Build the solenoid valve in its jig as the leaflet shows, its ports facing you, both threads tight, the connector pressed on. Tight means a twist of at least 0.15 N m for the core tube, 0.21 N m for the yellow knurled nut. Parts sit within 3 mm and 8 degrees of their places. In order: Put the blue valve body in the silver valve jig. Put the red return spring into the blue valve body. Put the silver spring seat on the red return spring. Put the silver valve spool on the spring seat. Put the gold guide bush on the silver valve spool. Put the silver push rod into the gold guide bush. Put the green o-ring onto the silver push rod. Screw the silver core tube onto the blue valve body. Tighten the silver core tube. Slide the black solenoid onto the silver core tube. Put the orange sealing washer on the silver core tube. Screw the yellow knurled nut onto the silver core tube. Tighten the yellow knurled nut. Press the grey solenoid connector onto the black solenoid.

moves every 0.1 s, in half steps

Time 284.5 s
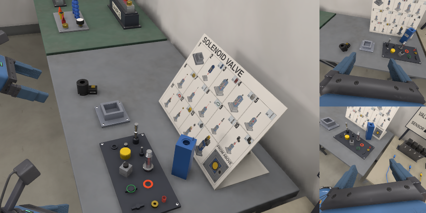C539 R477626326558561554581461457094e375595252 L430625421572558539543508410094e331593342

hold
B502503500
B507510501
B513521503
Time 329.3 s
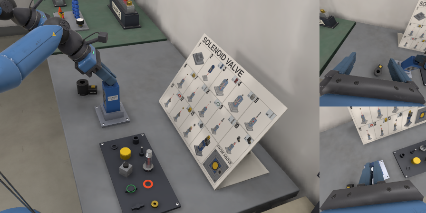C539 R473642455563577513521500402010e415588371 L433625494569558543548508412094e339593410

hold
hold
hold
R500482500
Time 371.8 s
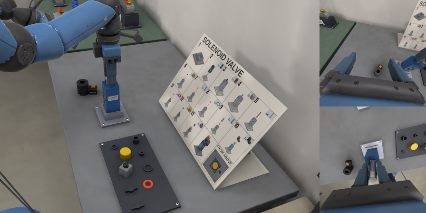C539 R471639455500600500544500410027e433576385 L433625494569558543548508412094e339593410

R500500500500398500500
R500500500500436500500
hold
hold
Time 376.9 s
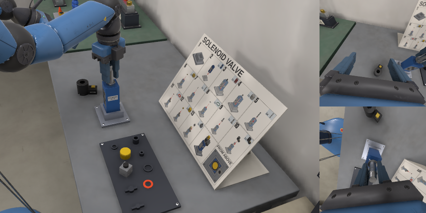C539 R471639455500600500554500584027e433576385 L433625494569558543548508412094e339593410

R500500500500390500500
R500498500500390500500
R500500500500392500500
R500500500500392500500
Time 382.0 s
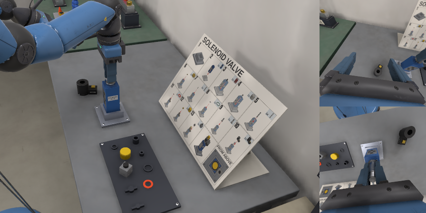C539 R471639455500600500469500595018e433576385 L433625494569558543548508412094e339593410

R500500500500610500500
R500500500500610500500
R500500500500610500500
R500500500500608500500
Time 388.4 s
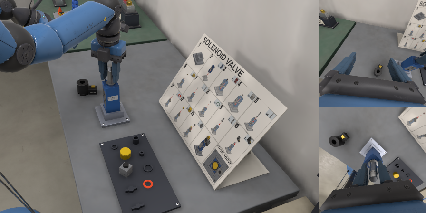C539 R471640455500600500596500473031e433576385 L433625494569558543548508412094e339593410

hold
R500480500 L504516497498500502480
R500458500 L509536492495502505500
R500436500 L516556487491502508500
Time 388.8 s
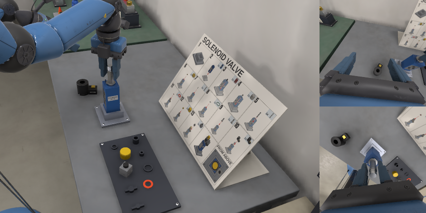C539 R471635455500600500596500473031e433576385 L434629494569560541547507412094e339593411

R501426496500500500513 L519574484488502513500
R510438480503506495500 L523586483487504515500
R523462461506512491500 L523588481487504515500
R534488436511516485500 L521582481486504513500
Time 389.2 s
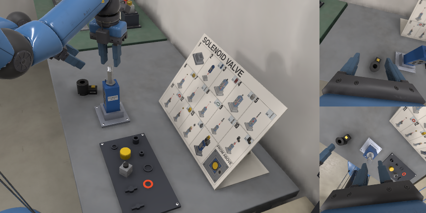C539 R473622451504600503595497468031e432579381 L439647490563570534544503410074e343595418

R542508418513520483500 L519570482488502511500
R545522411515522485500 L513550485491502508500
R545528411515520485500 L506532491495502507500
R543534412515520483500 L503514495
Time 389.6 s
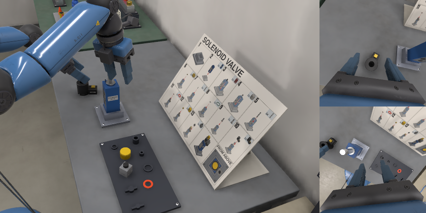C539 R483626432517598513588491454044e426589363 L442659487558576528543500410074e347596422

R544538414517522482500
R542542416517522484500 L498500500
R540544418516520487500
R541548420516520487500
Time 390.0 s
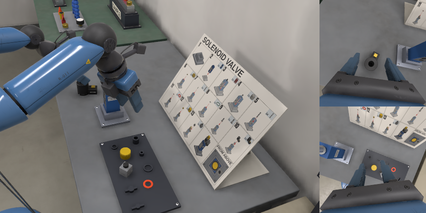C539 R492635413531593521578488439044e418595346 L442660487558577528543500410074e347596423

R541550420518520486500
R539554423518518488500
R538560425518518488500
R535564430518518488500
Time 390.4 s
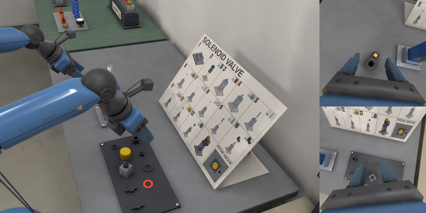C539 R501647396543586528567491427044e409597336 L442660487558577528543500410074e347596423

R532570434518518490500
R526572448519518492500
R521570461517516492500
R512556477513510495500
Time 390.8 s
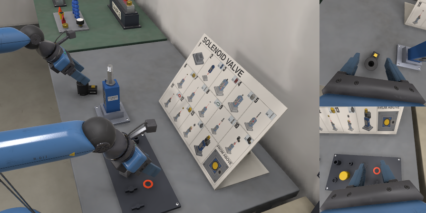C539 R507662384552579534557498418044e405597334 L442660487558577528543500410074e347596423

R504538489507506496500
R502518498
hold
hold
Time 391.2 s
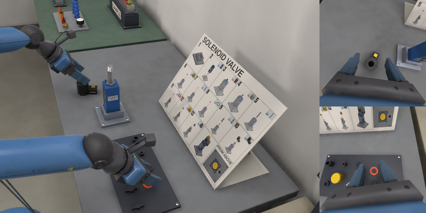C539 R508667383554577535555499416044e406597334 L442660487558577528543500410074e347596423

R500500500
hold
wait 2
L498514500
L498530502
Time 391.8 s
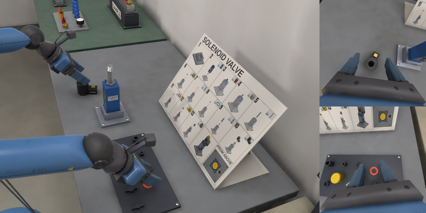C539 R508667383554577535555499416044e406597334 L442661487558577528543500410074e348596423

L500534502
L500530500498500498500
L500524498
L498518500500500500500
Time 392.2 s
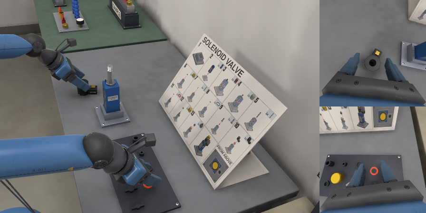C539 R508667383554577535555499416044e406597334 L442668487558577527543499410074e349596424

hold
L500502500
hold
L500500498500500500460
L500500500500500500460
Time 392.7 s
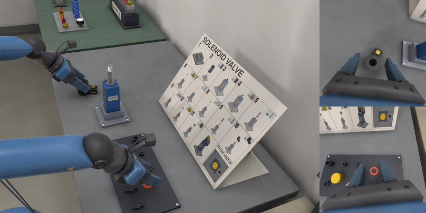C539 R508667383554577535555499416044e406597334 L442669487558577527543499410074e350596424

L500500500500500500460
L500498500
L500498500500500500460
L500500500500500500460
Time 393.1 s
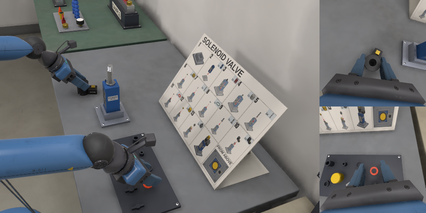C539 R508667383554577535555499416044e406597334 L442669487558577527543499410043e350596424

L500500500500500500490
L500500500500500500490
L500500500500500500490
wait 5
L500484498500504500500
L502464498500508500500
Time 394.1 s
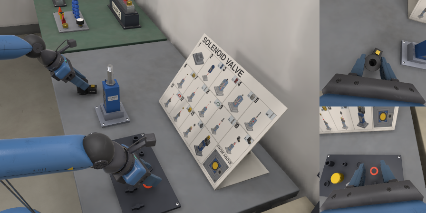C539 R508667383554577535555499416044e406597334 L442667487559577526541500409043e349596424

L504446497500518500500
R498498498502500500500 L504436491500530500500
L506430489500536498500
R500500500 L509428486502536498500
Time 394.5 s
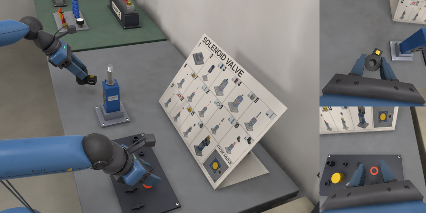C539 R507667383554576535555500416044e405597334 L443654485563577512520499402043e349596423

L513428483502536500500
R500500500 L514430479500538500500
L518432476500538498500
L519434474500538498500
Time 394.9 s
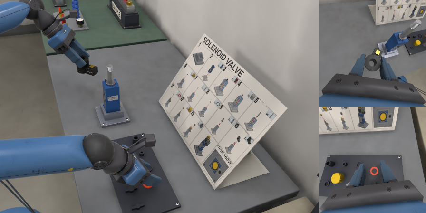C539 R508667383554576535555500416044e406597334 L446639480564577494492500400043e352597425

L520436467500538500500
L521436465500538500500
L525440462500538498500
L528444459500538498500
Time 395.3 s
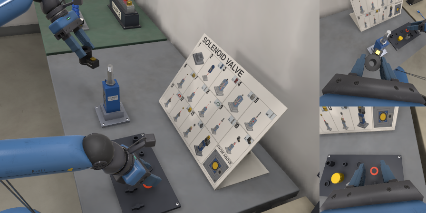C539 R508667383554576535555500416044e406597334 L451626472560577477464500407043e358597431

L530446457500538500500
L530450455500538500500
L530456455498536498500
L528462458498532500500
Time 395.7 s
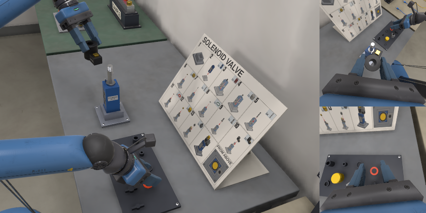C539 R508667383554576535555500416044e406597334 L458616462551577461440499420043e367596438

L522472467500522500500
L514484479500514498500
L504492489
hold
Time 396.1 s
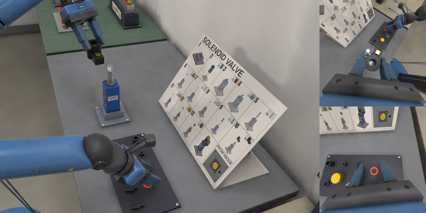C539 R508667383554576535555500416044e406597334 L460614458547577456433500426043e371595440

hold
hold
hold
hold
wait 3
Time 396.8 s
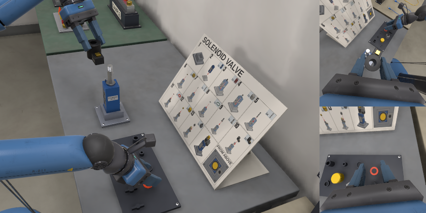C539 R508667383554576535555500416044e406597334 L460614458547577456433500426043e371595440

L517498494
L536500487
L545502481
L547506480
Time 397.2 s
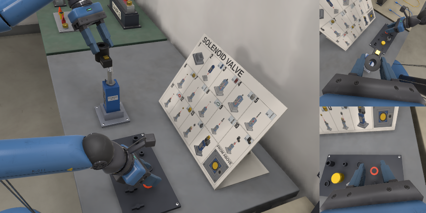C539 R508667383554576535555500416044e406597334 L468614455547577456433500426043e375595441

L538512484
L525514491
L511506496
hold
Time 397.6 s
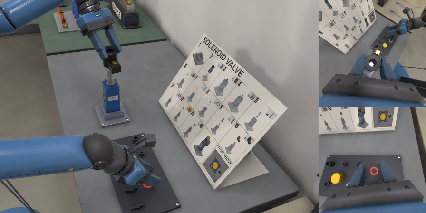C539 R508667383554576535555500416044e406597334 L473617453547577456433500426043e378594442

hold
L498498500500502500500
hold
L500500500
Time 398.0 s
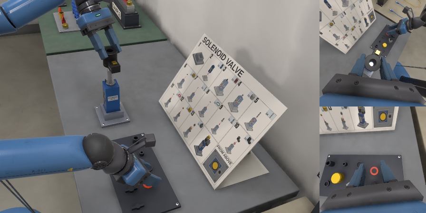C539 R508667383554576535555500416044e406597334 L473617453547577456432500427043e378594442

L498504498
L498508498
L498510500
L498508500
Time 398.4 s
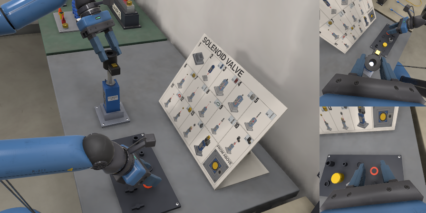C539 R508667383554576535555500416044e406597334 L473619453547577456432500427043e378594442

L500508500
L500510500
L500510500
L498508500
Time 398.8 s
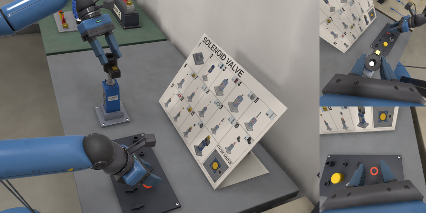C539 R508667383554576535555500416044e406597334 L473622453547577456432500427043e377594441

L498508500
L498508500
L500512500
L500510500
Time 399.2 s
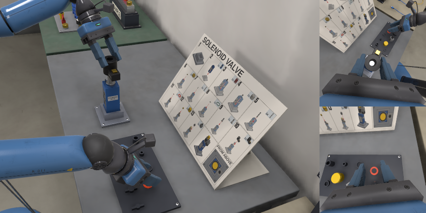C539 R508667383554576535555500416044e406597334 L473624453547577456432500427043e377594441

L500508500
L500508500
L500508500
L500508500
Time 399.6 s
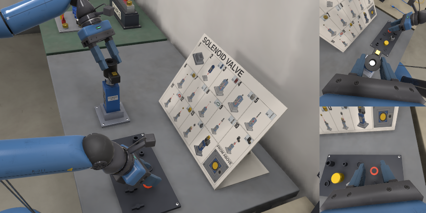C539 R508667383554576535555500416044e406597334 L473627453547577456432500427043e376594441

L500508500
L500510500
L500510500
L500510500
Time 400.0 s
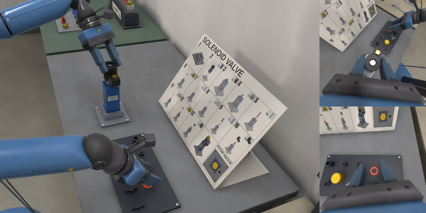C539 R508667383554576535555500416044e406597334 L473629453547577456432500427043e376594441

L500508500
L500508500
L500510500
L500510500
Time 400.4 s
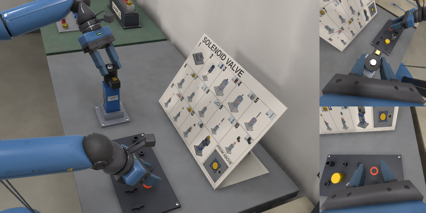C539 R508667383554576535555500416044e406597334 L473632453547577456432500427043e376594441

L500510500
L500508500
L500506500
hold
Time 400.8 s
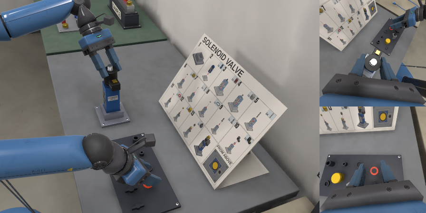C539 R508667383554576535555500416044e406597334 L473633453547577456432500427043e376594441

hold
L500502500500500500515
hold
hold
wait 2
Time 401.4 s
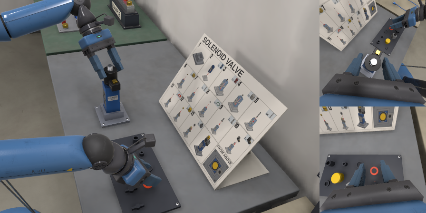C539 R508667383554576535555500416044e406597334 L473634453547577456432500427058e376594441

hold
hold
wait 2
R500502500 L500496500
R498510500 L500486500
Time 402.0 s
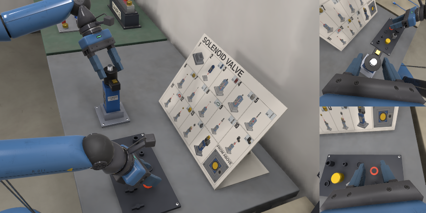C539 R508668383554576535555500416044e406597334 L473634453547577456432500427058e376594441

R498516500 L500470500
R498520500 L500452500
R500518500 L498444502500498500500
R500516500 L495454513500490500500
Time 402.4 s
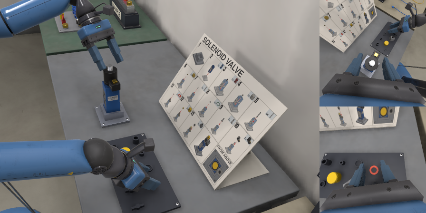C539 R507672383554576535555500416044e407597334 L473624454547577456432500426058e376594441

R500512500500500500460 L488472529500480500500
R500508500500500500460 L479492547500474500500
R500502500500500500460 L475506558500470500500
L474514562500468500500
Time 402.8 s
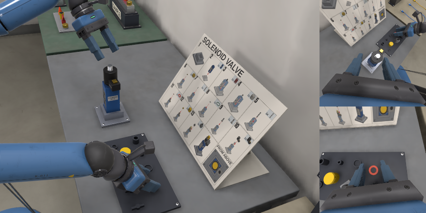C539 R507674383554576535555500416044e408597335 L469622463555577466447500415058e372595440

L472518563500466500500
R500500500500500500468 L472520565500466500500
L472524565500466500500
L472526563500466500500
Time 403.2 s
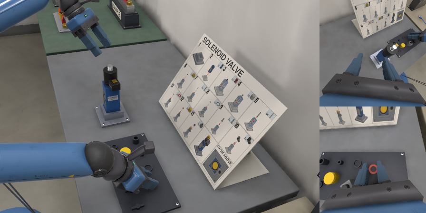C539 R507674383554576535555500416026e408597335 L463626477562576481471499404058e367596438

L470528563502466500500
L472526563502466500500
L472526561500466502500
L472524555500470500500
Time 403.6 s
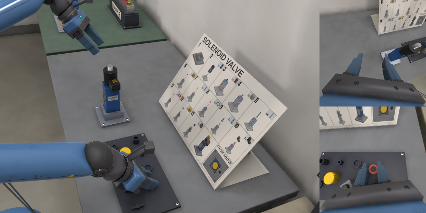C539 R507674383554576535555500416026e408597335 L456632491564577497496499400058e363597436

L475522548502474500500
L483518536500480500500
L488512523500486500500
L494504511
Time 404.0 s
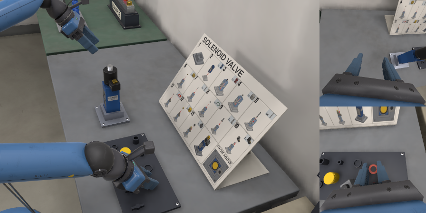C539 R507674383554576535555500416026e408597335 L452636499564576507512499401058e362597435

hold
hold
hold
R497480505500498500500
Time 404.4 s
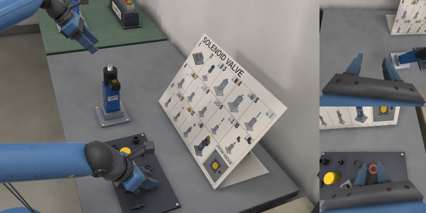C539 R507673383554577535555500416026e408597335 L452636500564576508512500401058e362597435

R492460512500494500500
R482442534500484500500
R471432557500476500500
R464432573500470500500 L500500500
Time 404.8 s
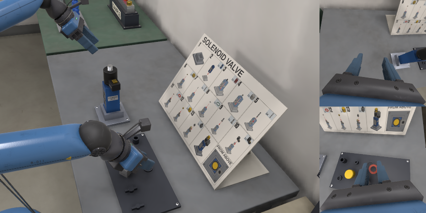C539 R502660392549577542566499425026e404597333 L452636500564576508512500401058e362597435

R459434580500468502500
R458434584500470502500
R458436586502470500500
R458438586502468500500
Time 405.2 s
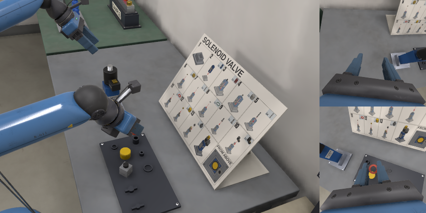C539 R493646411538577552581499442026e405597334 L452636500564576508512500401058e362597435

R456440584500468502500
R454440585500468502500
R454440587502468500500
R454442587502468500500
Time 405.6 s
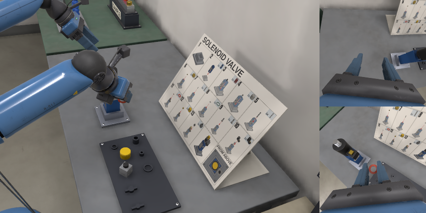C539 R483633429524576560593500463026e410597339 L452636500564576508512500401058e362597435

R454442585500470502500
R457446580500472502500
R462452573500474500500
R470464555500480500500
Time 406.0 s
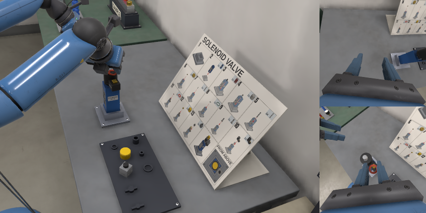C539 R474622446512577563598500482026e417595348 L452636500564576508512500401058e362597435

R481476535500486500500
R491488514
R498496502
hold
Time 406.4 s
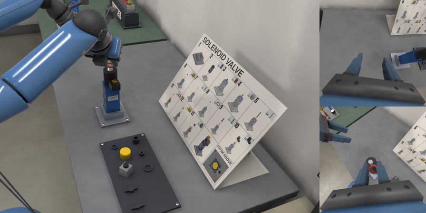C539 R473620449509577563599500486026e419594351 L452636500564576508512500401058e362597435

hold
hold
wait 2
R496504519
R493510536
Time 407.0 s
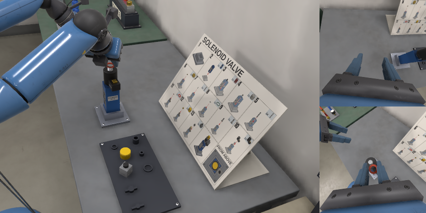C539 R472620451509577564599500486026e419594352 L452636500564576508512500401058e362597435

R493516536
R495516527
R497510515
hold
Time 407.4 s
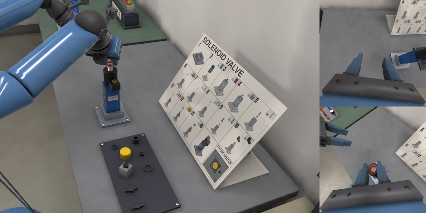C539 R471624457509577563599500486026e420593356 L452636500564576508512500401058e362597435

R500498498
hold
hold
hold
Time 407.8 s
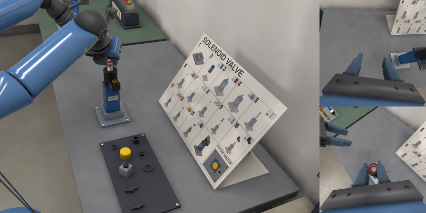C539 R471623457509577564599500486026e420593356 L452636500564576508512500401058e362597435

R500502500
R500508500
R500510500
R500510500
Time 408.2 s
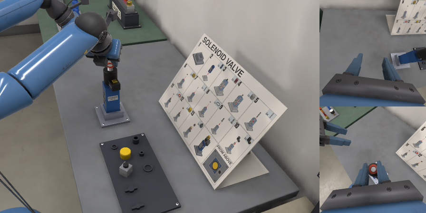C539 R472625457509577563599500486026e420593355 L452636500564576508512500401058e362597435

R500512498
R500512498
R500510500
R500508500
